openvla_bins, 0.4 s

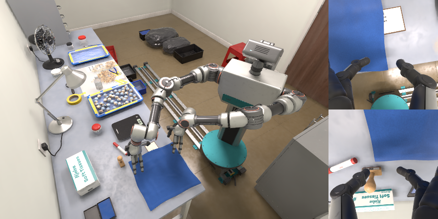R -198 297 1127, -27 77 58, 49 63 -60, 54, tips 0 -37 145, 23 103 129, 0 35 146, -23 103 129. L 42 199 1221, -45 71 55, -29 -69 66, 53, tips 0 36 145, 23 -102 129, 0 -35 146, -23 -102 129. Base. Camera 1084, 0 -69 -72

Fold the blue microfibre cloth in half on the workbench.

129 141 143 130 129 127 109 128 128 128 128 128 128 128 128 128 128 128 128 136 145 140 131 135 119 108 128 128 128 128 128 128 128 128 128 128 128 128 128 128 128
